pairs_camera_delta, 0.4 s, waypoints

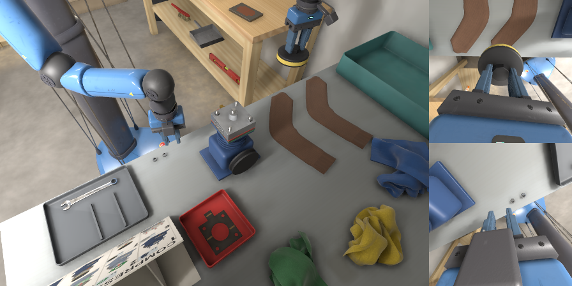R -134 -12 774, 0 57 82, -98 17 -12, 26. L 264 -315 804, 0 57 82, -93 31 -21, 36. Base. Camera 1589, 0 -57 -82

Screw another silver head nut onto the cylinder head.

R: position x=-39 y=+42 z=+63 rotation rx=-0.3 ry=-11.2 rz=-16.9 | L: position x=+0 y=+0 z=+0 rotation rx=-0.1 ry=+0.0 rz=+0.0 grip=-36 | base forward=+0 left=+0 turn_left=+0.0
